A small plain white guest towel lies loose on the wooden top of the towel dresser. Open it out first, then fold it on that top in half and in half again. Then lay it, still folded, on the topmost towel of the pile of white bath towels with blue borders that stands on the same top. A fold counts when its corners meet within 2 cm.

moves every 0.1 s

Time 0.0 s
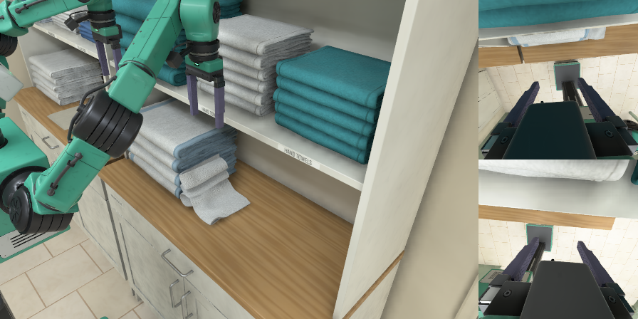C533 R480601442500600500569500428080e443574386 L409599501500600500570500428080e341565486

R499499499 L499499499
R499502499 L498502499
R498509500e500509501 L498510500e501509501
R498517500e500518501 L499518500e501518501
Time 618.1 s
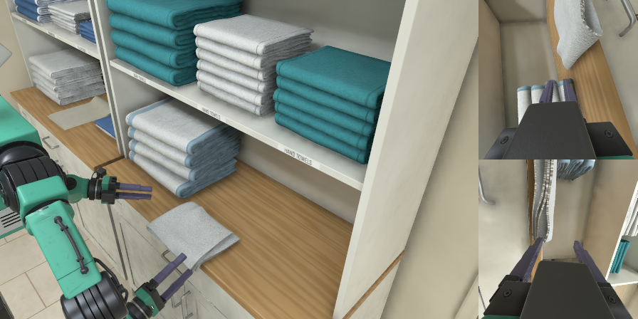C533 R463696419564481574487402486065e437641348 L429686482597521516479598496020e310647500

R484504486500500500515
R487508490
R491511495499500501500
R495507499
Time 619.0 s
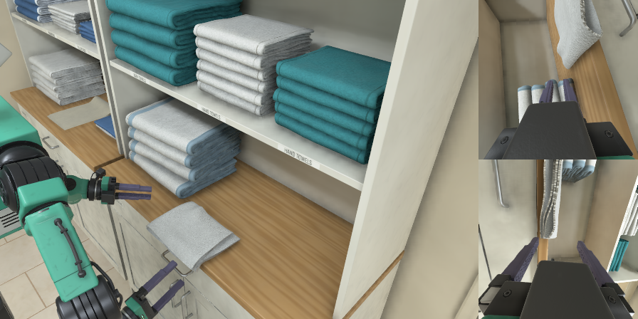C533 R459700416564483575489402487080e434643348 L428686480596520518480598497020e309648499

L487503465501490494500
L489505465502490493533
R500499500500499500500 L493507467503490493500
R501500501 L496508468503490493511
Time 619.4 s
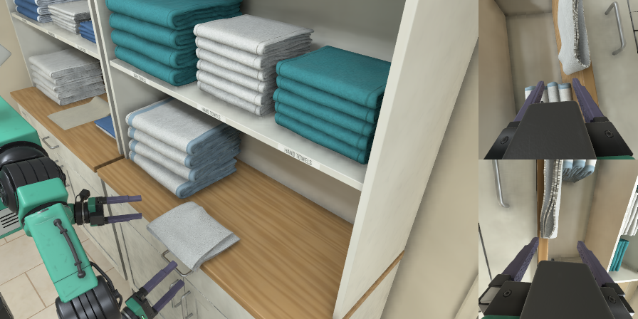C533 R459700415564483575489402487080e434643348 L424688466594510532490599497058e312659486

R502500502500498500500 L500511469503490493500
R503500503500498500500 L503513469503490492511
R504500503500497500500 L507515471503490492500
R505500505500497500500 L510517474504490492500
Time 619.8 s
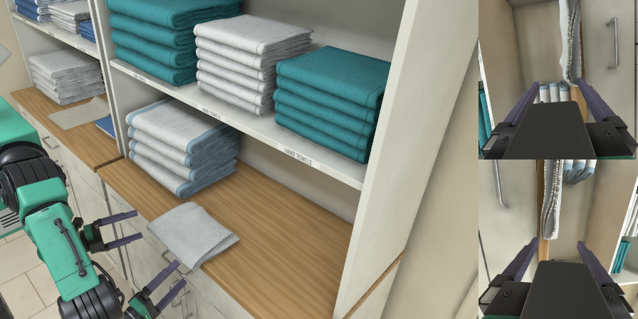C533 R460700417562483577490402486080e435643349 L425694453589497546502600502080e322667469

R507501509500497499500 L515520480504490493500
R509500512 L517519485504490494500
R506500508500499500500 L512512492502494497500
hold
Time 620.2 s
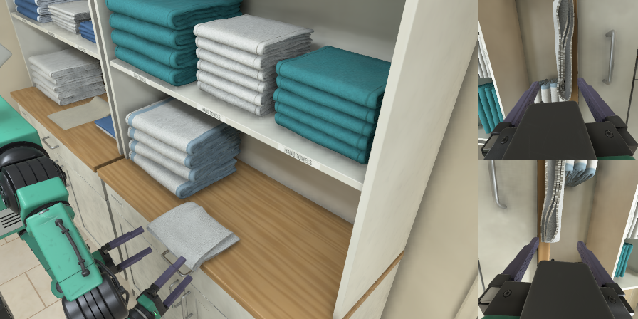C533 R464701420559482578489402486080e436644350 L431701446581485557512599508080e339668452

R498499501
hold
L499501500500500500500
hold
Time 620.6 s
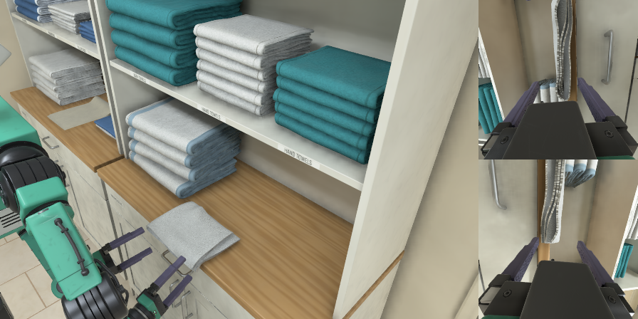C533 R463700420559482579489402486080e436644350 L431701446581486557511599508080e339668452

R502500504 L505498504
R504500511 L512496511
R506499516 L518495515
R507499516 L521495517
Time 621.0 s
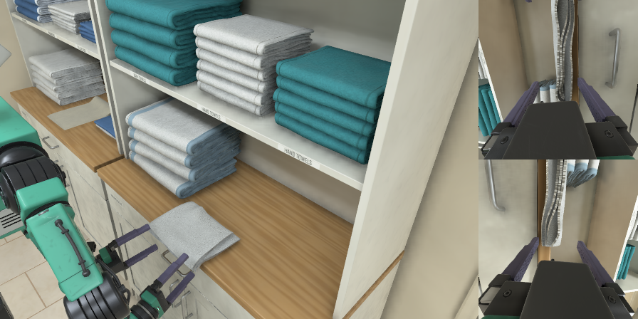C533 R465701424559482579489402486080e436645351 L436700450581486557511599508080e342668454

R506497511499500501496 L518495514499500501496
R502493504 L510495508
R498490500498500501490 L503494504499500502492
R497490498497500502500 L500493501498500503500
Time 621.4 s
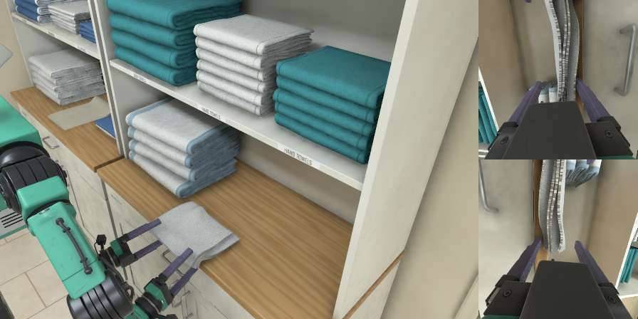C533 R467698427560484579491401487070e438642351 L442698454581488557510599507070e343668456

R497491497496500503490 L499493501497500504490
R498493498495500504500 L500494501497500504500
R500494500494500504490 L501496501497500504490
R501495502494499505500 L501497501497500504500
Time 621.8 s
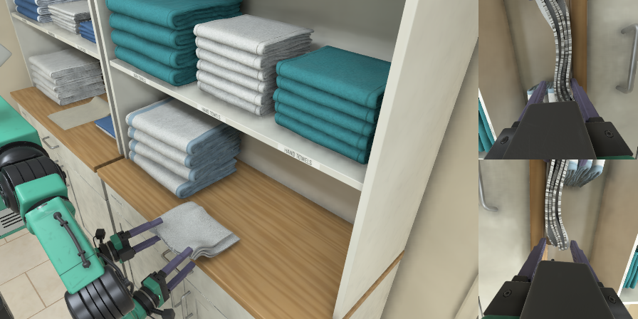C533 R467696426560494579496400495050e441635347 L442696454581496558503600502050e339669457

R501497502495499504500 L500498501497500504500
R500498502 L499498501
R499499501499500500500
L499499501
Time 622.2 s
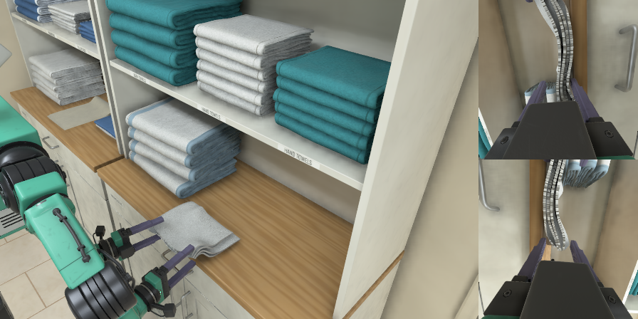C533 R467695427560500580500400500050e442632346 L442695454582501558500600500050e338669457

hold
hold
hold
R498499501
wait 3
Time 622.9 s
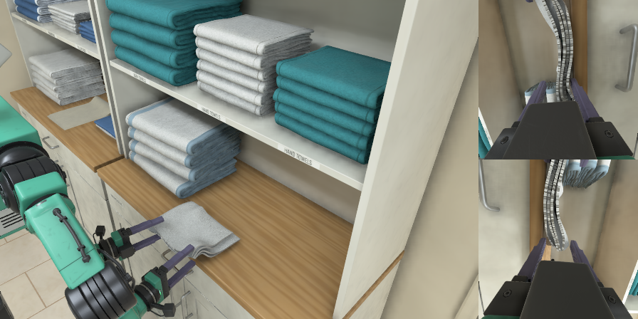C533 R467695427560500580500400500050e442632346 L442695454582500558500600500050e338669457

R502495499500493500514
R505491499500486500520
R507491501500484500500
R506493506500484500500
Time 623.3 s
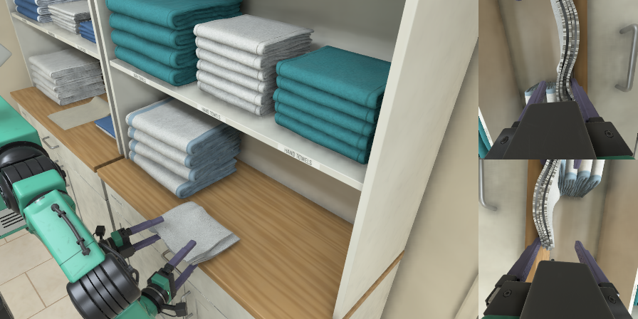C533 R469692427547500588500400500070e445626346 L442695454582500558500600500050e338669457

R504495511500483500500 L499499501
R502496514500484500500
R501498509500490499500
hold
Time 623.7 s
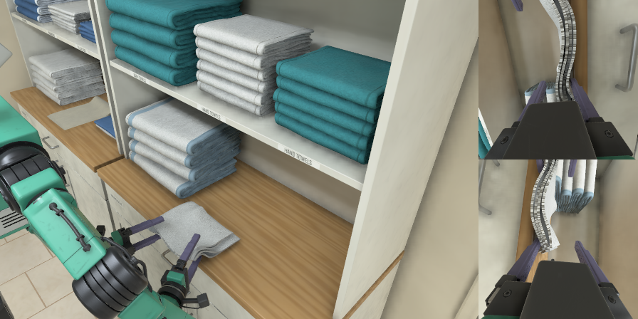C533 R470691431528499596500400499070e447625347 L442695455582500558500600500050e338669457

hold
hold
hold
R497499502500494500500 L500499501
